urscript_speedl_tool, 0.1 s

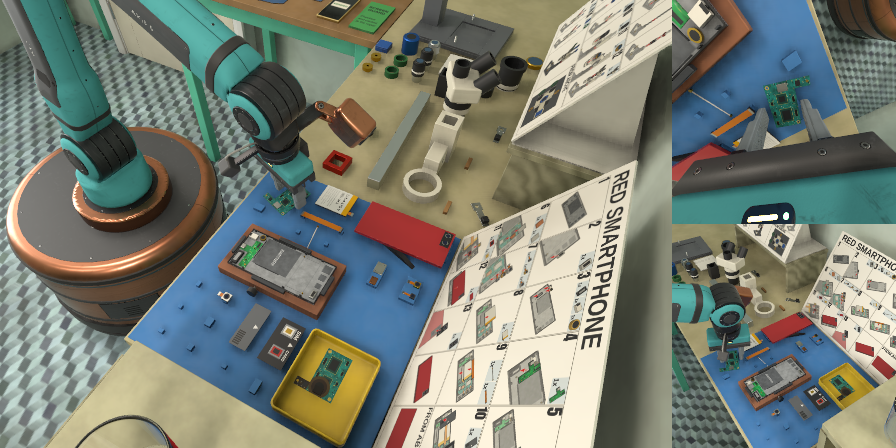R -71 613 538, 7 99 13, -67 -5 74, 46. Camera 639, 2 80 61, 100 -2 0

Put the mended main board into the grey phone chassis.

speedl(in_tool([0.002, 0.003, 0.011, -0.03, 0.00, -0.03]), a=5)
rq_move(148)
